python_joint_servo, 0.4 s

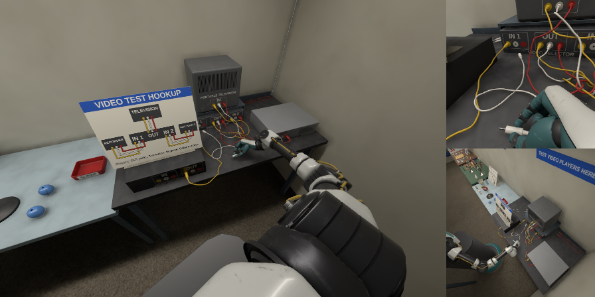R joints 3 54 75 101 -47 -5, 458 -468 28, 16 66 -74, 97 -24 0, 1, tips 15 35 124, 16 57 125, 7 45 65, -10 42 58, -21 41 53. Torso joints 367. Base. Head -38 45. Camera 66 -56 669, 53 -43 -73, -62 -79 1
arm.servo_j([0.048, 0.948, 1.310, 1.756, -0.816, -0.090])
arm.gripper.move(0.001)
arm.move_thumb(0.015, 0.035, 0.124)
arm.move_index(0.016, 0.057, 0.125)
arm.move_middle(0.007, 0.045, 0.065)
arm.move_ring(-0.010, 0.042, 0.058)
arm.move_little(-0.021, 0.041, 0.053)
torso.move(0.367)
base.move(0.000, 0.000, 0.000)
head.move(-0.667, 0.790)

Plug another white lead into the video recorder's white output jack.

arm.servo_j([0.039, 0.963, 1.326, 1.764, -0.810, -0.077])
arm.gripper.move(0.000)
arm.move_thumb(0.016, 0.040, 0.122)
arm.move_index(0.017, 0.051, 0.123)
arm.move_ring(-0.010, 0.042, 0.057)
